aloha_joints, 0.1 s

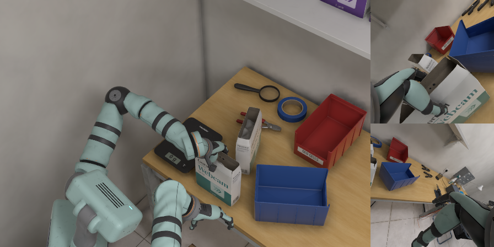R joints 157 44 -90 101 -109 101 -123, 465 41 331, 0 0 -100, 100 0 0, 81, tips 13 -10 103, 18 89 104, 3 89 105. L joints -44 120 70 118 105 -102 127, 511 374 160, 0 0 -100, -70 -72 0, 49, tips 13 -7 105, 18 -68 106, 4 -69 105. Torso joints 105. Camera 445 -734 1674, -2 65 -76, 100 -6 -7
[-0.771, 2.100, 1.229, 2.054, 1.824, -1.774, 2.220, 0.61, 0.013, -0.007, 0.105, 0.018, -0.068, 0.106, 0.004, -0.069, 0.105, 2.743, 0.769, -1.570, 1.761, -1.901, 1.756, -2.140, 1.00, 0.013, -0.010, 0.103, 0.018, 0.089, 0.104, 0.003, 0.089, 0.105, 0.105]

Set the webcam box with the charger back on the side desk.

[-0.772, 2.100, 1.228, 2.056, 1.823, -1.772, 2.221, 0.42, 0.013, -0.025, 0.103, 0.017, -0.056, 0.104, 0.004, -0.064, 0.104, 2.743, 0.768, -1.570, 1.760, -1.901, 1.756, -2.140, 1.00, 0.013, -0.010, 0.103, 0.018, 0.089, 0.104, 0.003, 0.089, 0.105, 0.105]
